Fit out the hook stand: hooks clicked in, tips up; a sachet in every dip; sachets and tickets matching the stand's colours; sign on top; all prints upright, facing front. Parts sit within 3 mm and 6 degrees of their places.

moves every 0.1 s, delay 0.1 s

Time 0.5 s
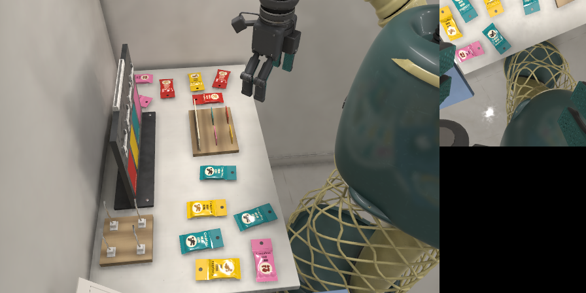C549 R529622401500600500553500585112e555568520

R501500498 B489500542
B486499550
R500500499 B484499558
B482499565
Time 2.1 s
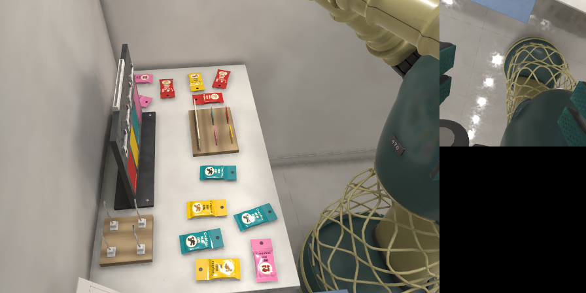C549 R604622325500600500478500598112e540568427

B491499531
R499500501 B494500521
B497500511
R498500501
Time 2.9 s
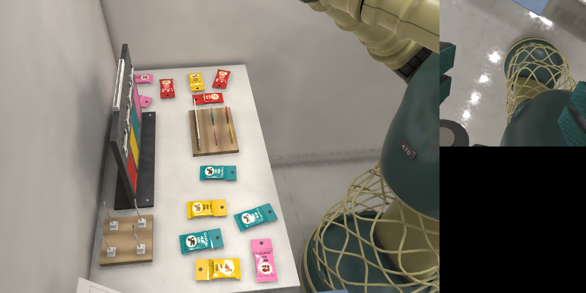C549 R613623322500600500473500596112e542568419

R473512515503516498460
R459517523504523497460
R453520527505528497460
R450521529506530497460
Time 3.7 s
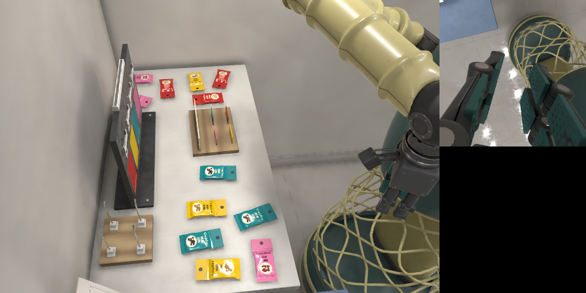C549 R575639344513599509549486586030e528574452

R449521527505529498500
R447522525505527498500
R446523524504524499500
R446523522504522500500
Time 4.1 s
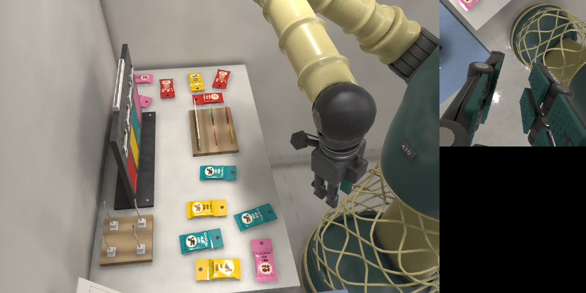C549 R548650356521597509581478555030e524580469

R446522521503520501500
R445522519503517502500
R444523518503515503500
R443523515502513503500
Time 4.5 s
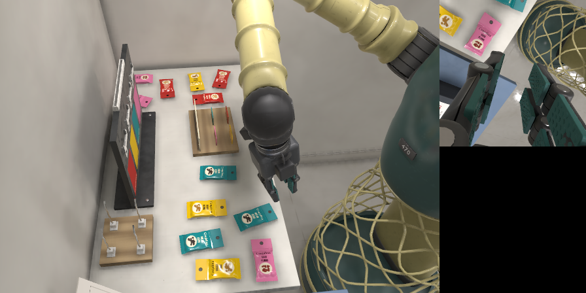C549 R524661365522597507592477531030e522585478

R443523514502512504500
R443523513502509505500
R442522511501507505500
R442522509501505506500
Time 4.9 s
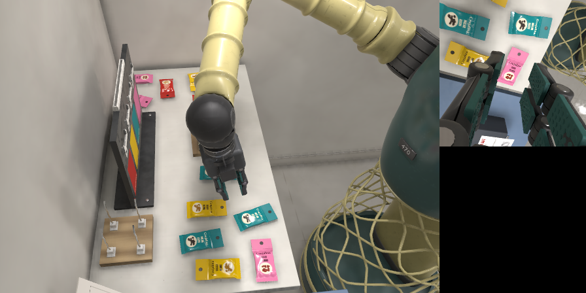C549 R502669370518598507596481518030e520592481

R441523508501503507500
R441523507501502507500
R441522506501501507500
R441523507501501507500
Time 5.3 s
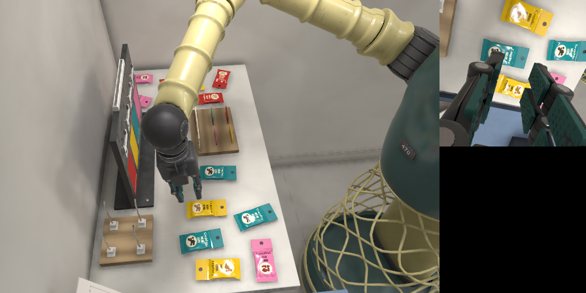C549 R476680374511599508598488513030e516598478

R442523507500501507500
R443522506500501507500
R447520505501501507500
R460515503501501506500
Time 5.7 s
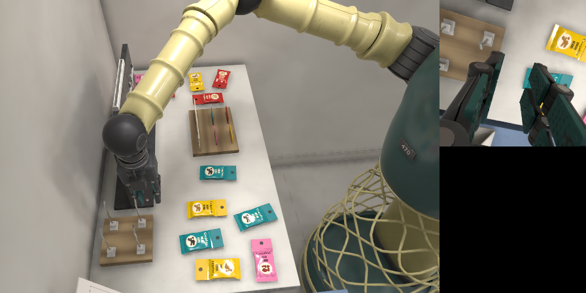C549 R449691378502600509599497510030e513606472

R473509502
R486504501500500503500
hold
hold
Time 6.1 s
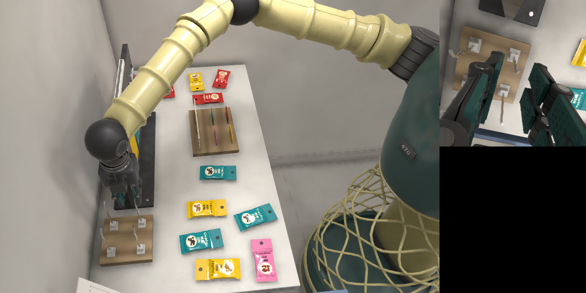C549 R444693379500600509600500509030e512609469

hold
hold
hold
R500499499
R500499498
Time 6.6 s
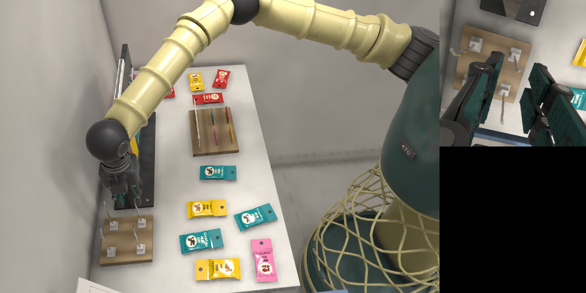C549 R444693378499600509600500510030e512609469

hold
hold
hold
R505506508500499500500
R508514515
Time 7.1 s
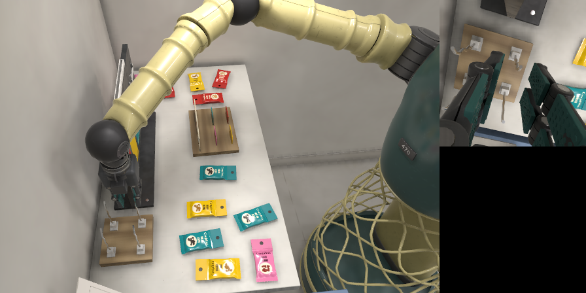C549 R444693379499600509599500510030e512609471

R505525513
R501534506
R501539501
R500536501
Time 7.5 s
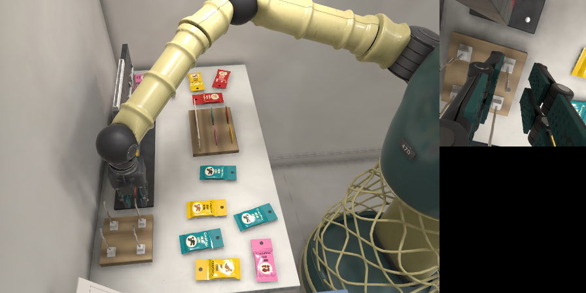C549 R446705383499600509599500510030e511615473

R500528502
R500520501
R501510500
hold
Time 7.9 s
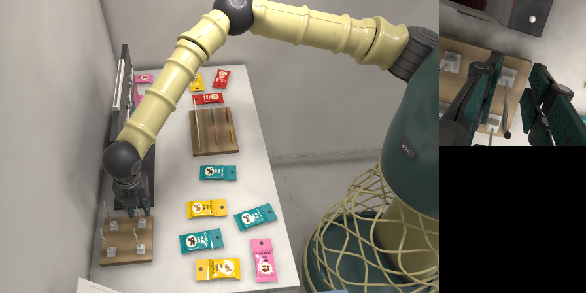C549 R445716383499600509599500510030e510620473

hold
R500499500500500500470
hold
hold
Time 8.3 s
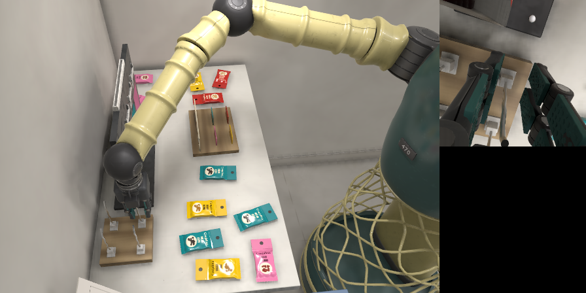C549 R445716383499600509599500510018e510619473

R501500499
hold
R500500500
hold
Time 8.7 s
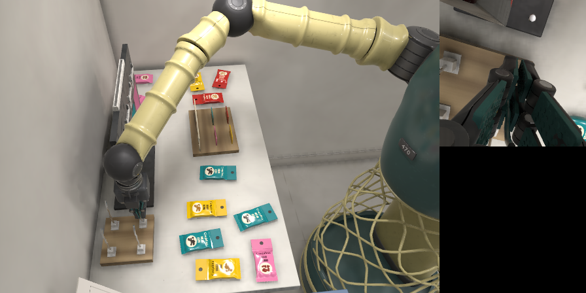C549 R446717383499600509599500510003e510620473

hold
hold
R501486500
R503473503501499501500
R512472517507497507500
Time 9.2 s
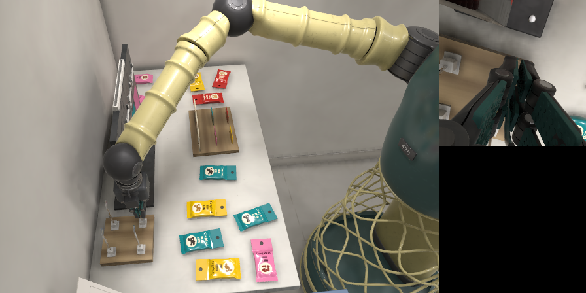C549 R446711384498600509599501511003e511616474

R522482532514494513500
R529489544519492516500
R532493549521491518500
R531494551522490519500
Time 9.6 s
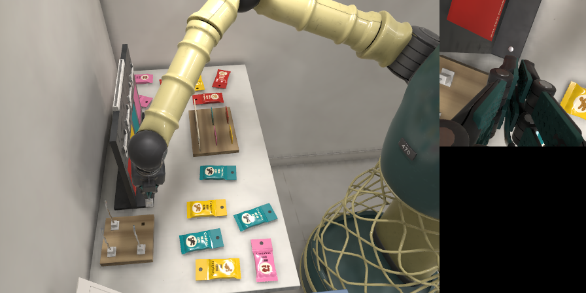C549 R457705401473591531595520525003e517598482

R528493552522490519500
R521493553521488518500
R515493554520486518500e513476507
R509492554520484518500e512481509
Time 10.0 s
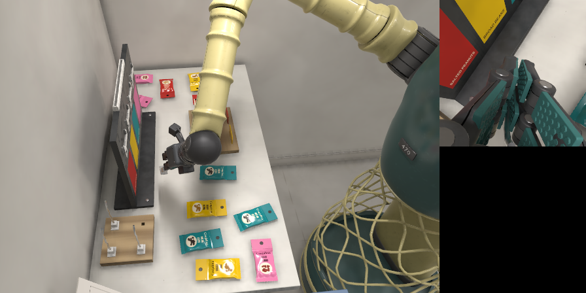C549 R467702424442567547580534550003e523585485

R504491554519483518500e511484511
R499491553518482517500e510487513
R496490553518480516500e510489516
R492490553518479515500
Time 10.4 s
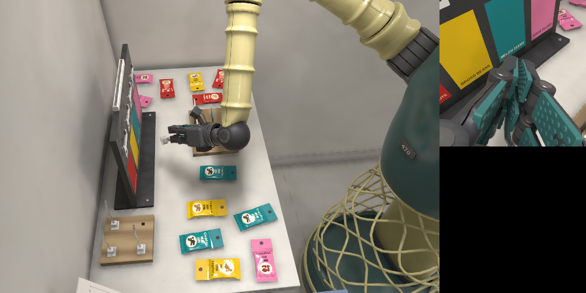C549 R466698448416536541553534578003e528579492

R490490552517479515500
R489490552517479515500
R489491552517479514500
R488491551516479514500
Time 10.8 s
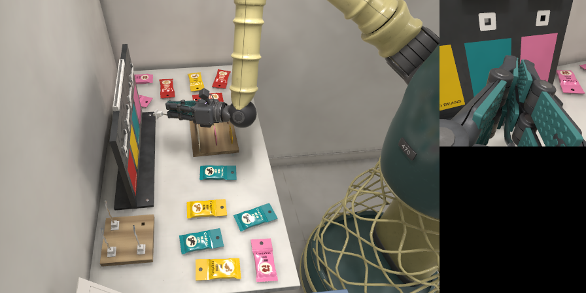C549 R461694470402509516518519597003e533576500

R489491548515480513500
R492493537512484511500e501505511
R495495525509489508500e500505509
R498497513505495504500
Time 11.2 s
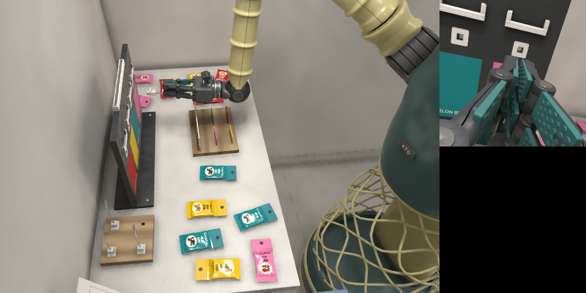C549 R458691486400493493493503600003e534577505

hold
hold
hold
R492489498
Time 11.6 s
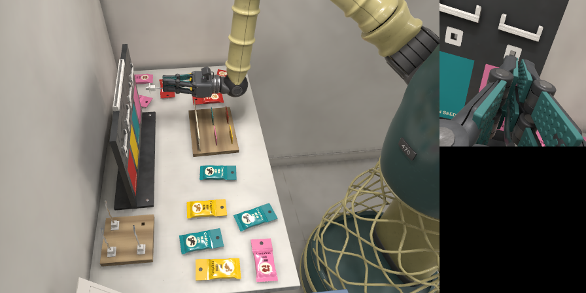C549 R457691488401491491491500600003e534577505

R484480497
R481482496
R482489497500500500500
R485495499
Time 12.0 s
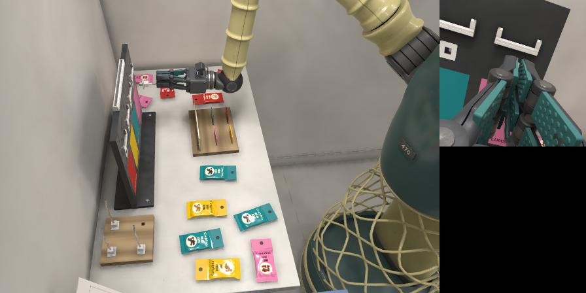C549 R451684487401491490490500600003e536573503

R490498500
R493499499
R493499498
R492500498
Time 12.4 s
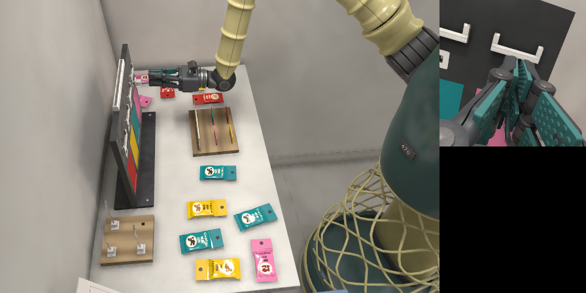C549 R446684487401491491490500600003e535573502

R492500498
R495499499
hold
R499499499
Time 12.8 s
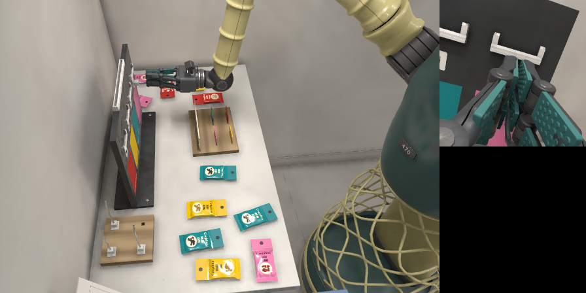C549 R445684487401492490490500600003e535573502

R502499499
R503499499
hold
hold
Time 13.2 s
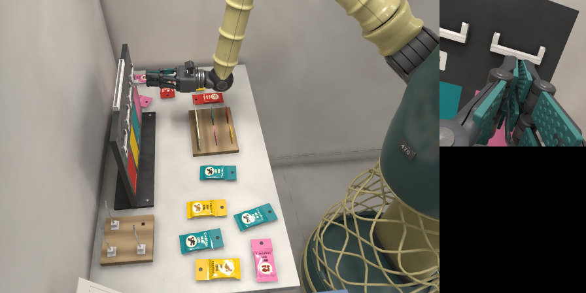C549 R445684487401491490490500600003e535573502

R501499499
hold
hold
hold
R501499499500500500524
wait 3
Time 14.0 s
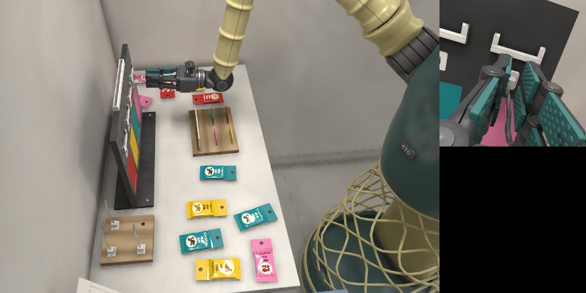C549 R445684487401491490490500600030e535573502

R507499501
R522499502
R538500503
R552500504
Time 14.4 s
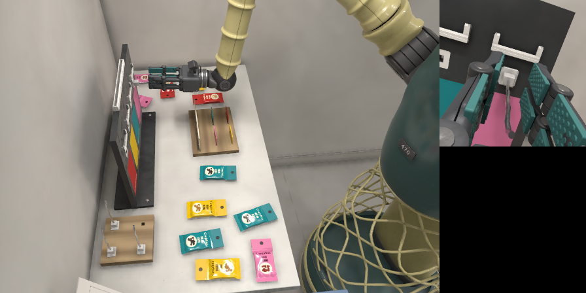C549 R454684488401492490490500600030e537571504

R551500494497503497500
R531499471492509490500
R510499450488514483500
R497499440487515480500
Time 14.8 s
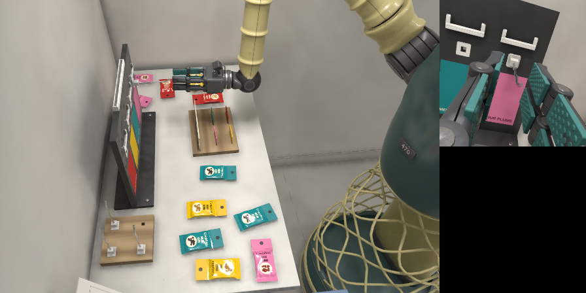C549 R468684477400505503503511599030e542565502

R492500439487515479500
R490500441486515480500e507480466
R491500442486515480500e506483466
R491500443486515480500e505486465
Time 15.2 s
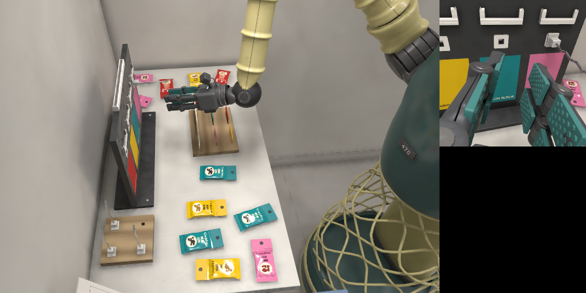C549 R464684451409536521531526591030e544556487

R491501443486515480500e503491467
R490502441486515480500e492506485
R490503441485516480500e485515493
R489505442484516480500e482518488
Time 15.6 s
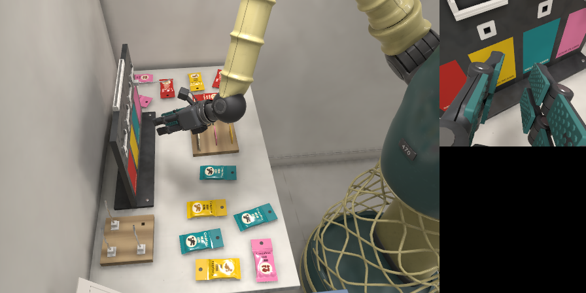C549 R460685425430566529560530574030e541557477

R489505439484516481500e479523483
R489505437484517481500e475530483
R489507439484518481500e472536483
R487509440484518482500
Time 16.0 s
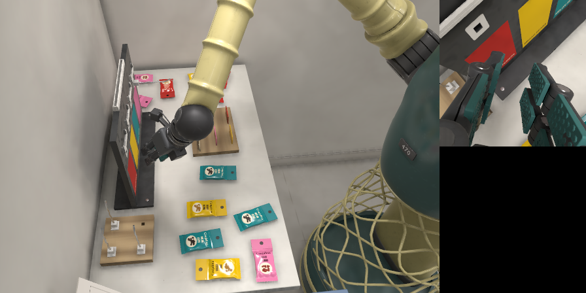C549 R456687401456586526581526552030e531570468

R487509440484517482500
R488508440483517482500
R488508444484517484500
R490508455488514487500
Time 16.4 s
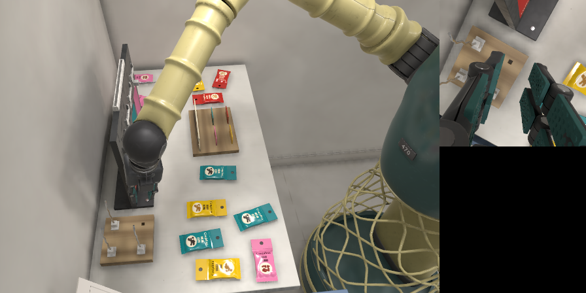C549 R450690373487599511597510523030e520589458

R493506468491510490500
R497503483494506495500
hold
R499501503500500500500
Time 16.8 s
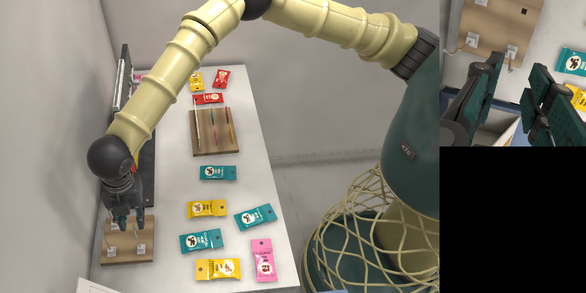C549 R448692361500600500600500510030e517597453

hold
R500501500
hold
hold
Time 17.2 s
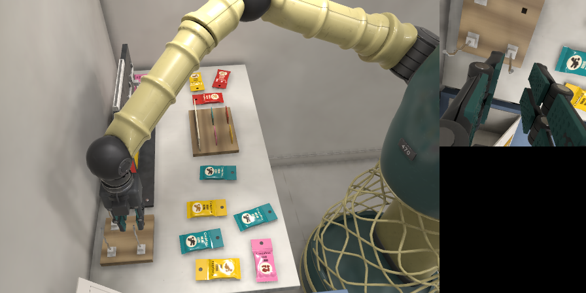C549 R448692361500600500599500510030e516597453

R500499501
R500500502
hold
hold
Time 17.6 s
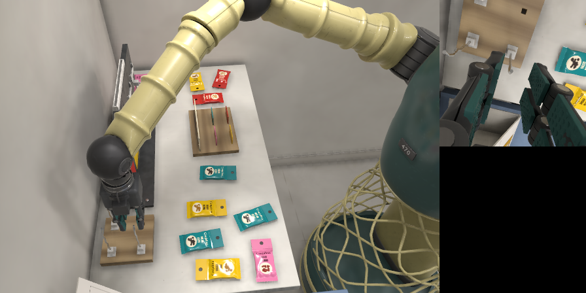C549 R448692362500600500599500510030e516597454

hold
R499515503500501500500
R499532507
R499544506e494517498
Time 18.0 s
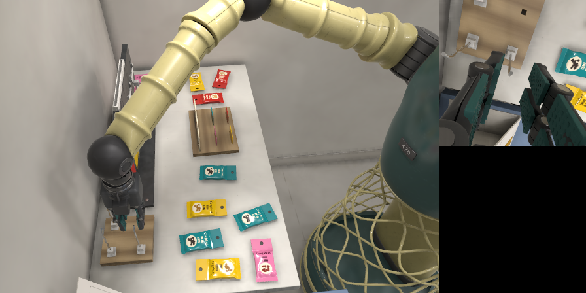C549 R448698363500600500600500509030e515600454

R500546503
R501539499
R501529500
R500515501
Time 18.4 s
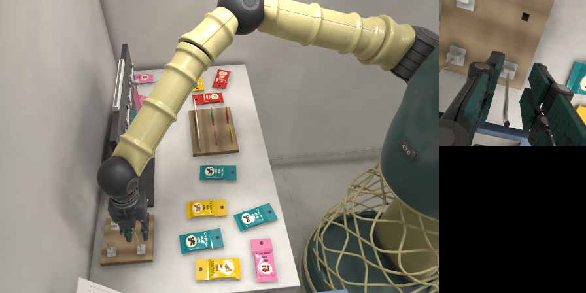C549 R448716364500600500600500509030e513608452

hold
hold
R501499499500500500470
hold
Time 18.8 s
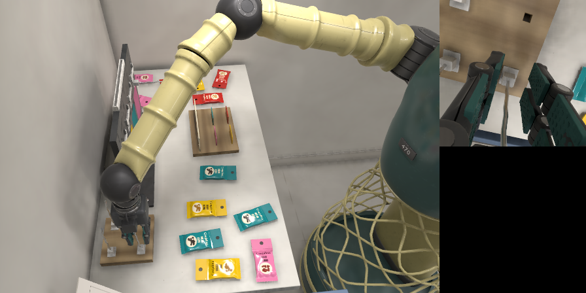C549 R448717364500600500600500509030e512609452

R500501500
hold
hold
hold
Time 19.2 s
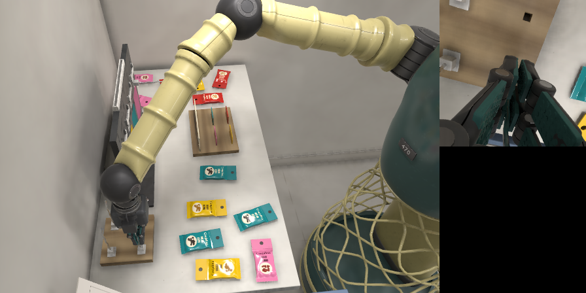C549 R448717364500600500600500509003e512609452

hold
R501485501
R501471505502499502500
R504470521508492507500
R508480538514484512500
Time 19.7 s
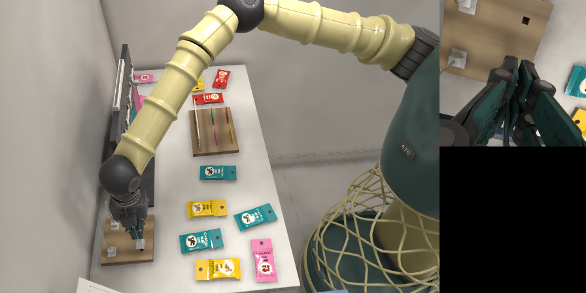C549 R448708368495600505599504514003e515601455

R510487548518481515500e520452508
R510490551520480517500
R510490551520479517500
R510490552520479518500
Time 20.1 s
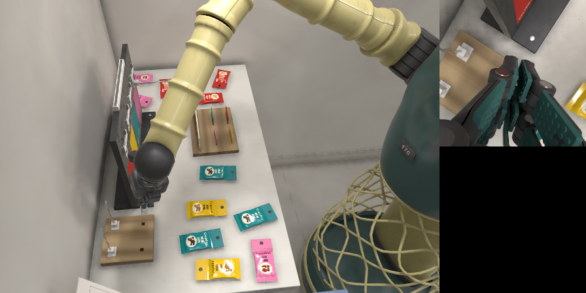C549 R453703393462589527584520550003e524581458

R509490553520480518500
R508490553519480519500
R507490553518480519500
R506491552517480519500e519475489
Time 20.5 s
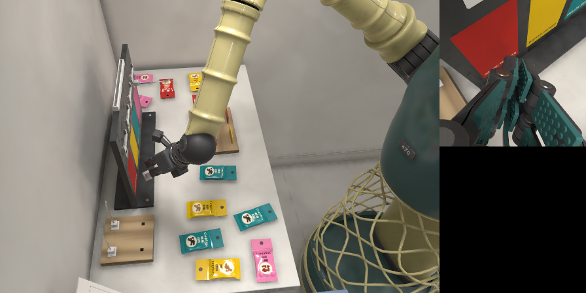C549 R456699416431565531557523579003e534565457

R505491550515481519500e516481484
R504491547514482519500e508491495
R503491548513482520500e498502513
R502491550512482520500e491509523
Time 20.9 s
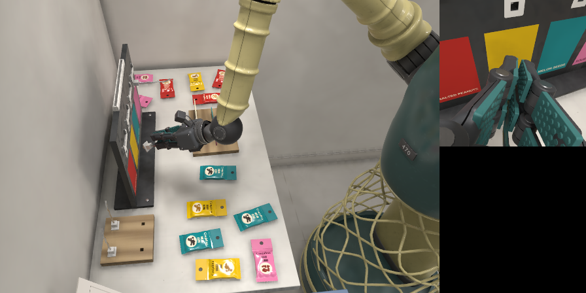C549 R457695435411540521531518593003e538560457

R502491552512481521500e487514526
R502491552513480522500e484520526
R503492547511482521500e484522523
R503494538508486517500
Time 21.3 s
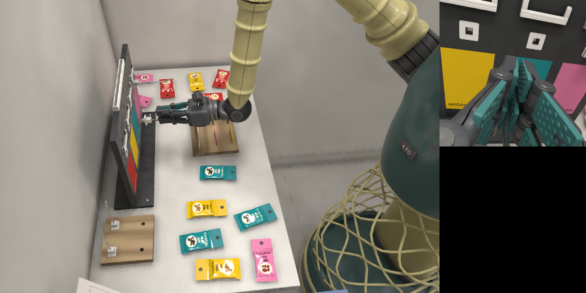C549 R458691459400507496496505600003e533567468

R502496525506491511500
R501498510503496505500
hold
hold
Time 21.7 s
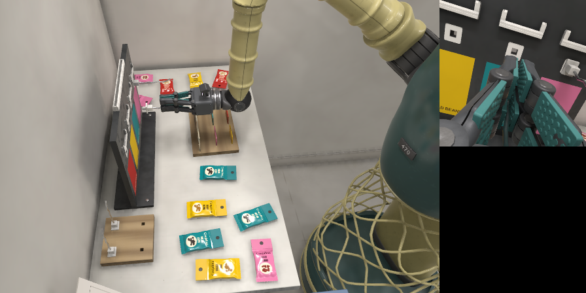C549 R458690463400500490490500600003e530570471

hold
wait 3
R500500499
hold
hold
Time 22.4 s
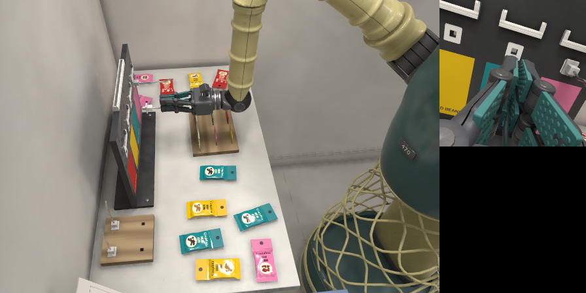C549 R458690463400500490490500600003e530571471

hold
R493490499
R486481499
R484483498
R485491498
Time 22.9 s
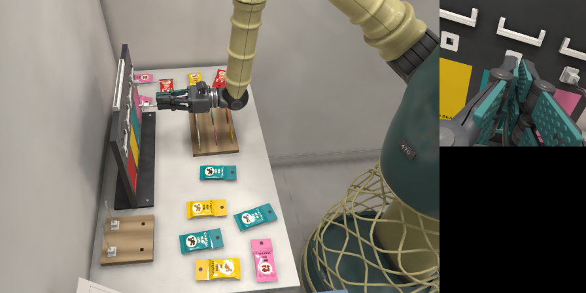C549 R453684462400500490490500600003e533566471

R487497498
R490499499
R493499499
R494499499
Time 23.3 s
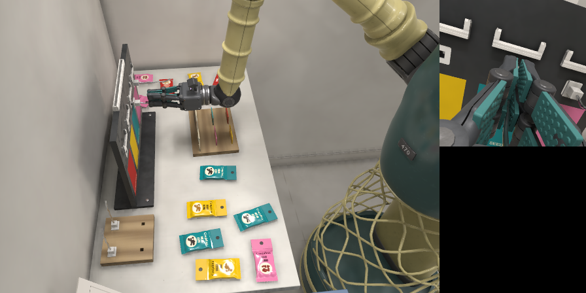C549 R449684462400500490490500600003e533567470

R493500499
R492500499
hold
hold
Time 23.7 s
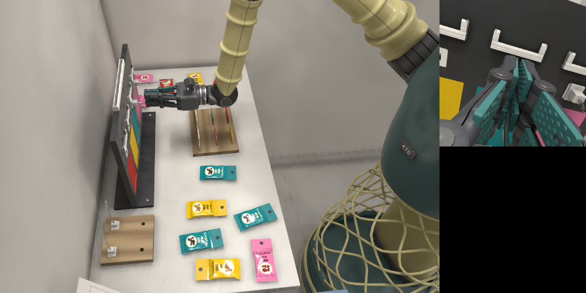C549 R447684462400500490490500600003e533567470

R498500499
R501500500
hold
R501500499
